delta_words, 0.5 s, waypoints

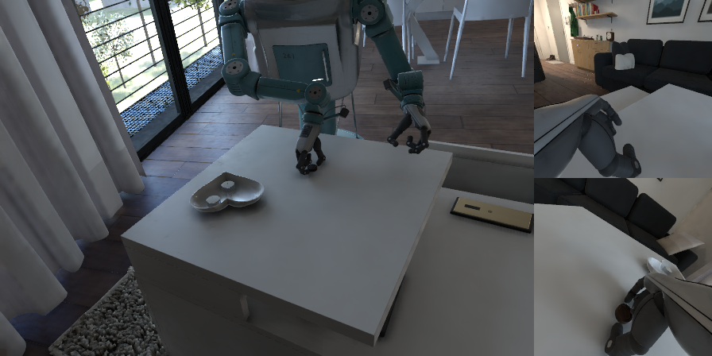R 63 631 1031, 13 98 -12, -68 0 -73, 26, tips 16 18 106, 17 75 108, 7 44 71. L 303 564 976, -59 71 -39, -55 0 83, 24, tips 16 -20 106, 17 -74 108, 6 -44 74. Camera 1157, -6 53 85, 99 12 0

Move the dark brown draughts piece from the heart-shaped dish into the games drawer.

R left 6 up 38 away 3 tipnear 1 tipright 1 close 7t501504499i501495498m500500499 L left 19 down 2 away 4 tipaway 1 cw 1 tipright 2 open 1t501500501i500500500m500500500
